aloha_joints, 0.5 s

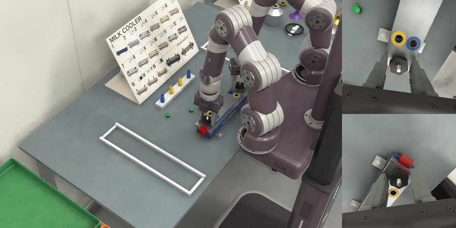R joints -17 8 38 122 0 12 -117, 299 -117 86, 0 0 -100, -72 -69 0, 43. L joints -18 13 31 126 0 10 116, 299 112 86, 0 0 -100, -99 -13 0, 43. Torso joints 751. Base. Camera -336 1187 1445, 41 -55 -73, -80 -60 0
[-0.311, 0.226, 0.539, 2.204, -0.003, 0.176, 2.017, 0.46, -0.292, 0.133, 0.670, 2.132, 0.001, 0.206, -2.042, 0.46, 0.751, 0.000, 0.000, 0.000]

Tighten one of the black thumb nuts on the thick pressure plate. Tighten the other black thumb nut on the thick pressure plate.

[-0.311, 0.225, 0.540, 2.205, 0.010, 0.175, 2.469, 0.23, -0.290, 0.130, 0.672, 2.140, 0.015, 0.194, -2.523, 0.23, 0.751, 0.000, 0.000, 0.000]
